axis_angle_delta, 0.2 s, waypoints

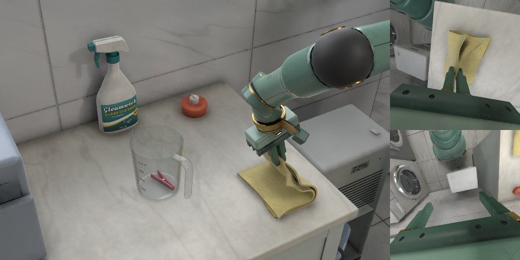R 377 6 1205, 0 0 -100, 0 100 0, 110. L 256 474 893, 0 -29 -96, 0 96 -29, 7. Camera -478 1116 1750, 67 -39 -63, -49 -87 1

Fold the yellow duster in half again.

right position: 0.0 0.0 0.0
left position: 0.1 1.1 -0.7; rotation: -1.00 -0.04 0.00 2.5; gripper: 0.7
